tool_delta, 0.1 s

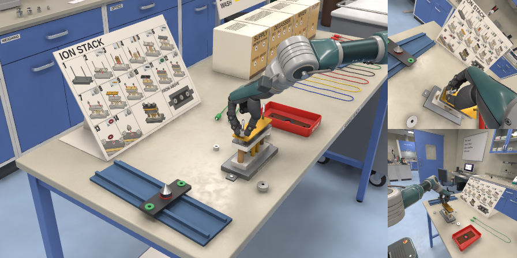R 115 515 891, -1 100 0, -81 0 58, 6, tips 15 35 124, 24 56 126, 6 57 125, -10 43 56, -22 41 51. Base. Camera 636, 0 50 87, 100 0 0

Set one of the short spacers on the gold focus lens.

R501500503500500500494t502514496i498492497m500493497r500500500l500500500 B500500500
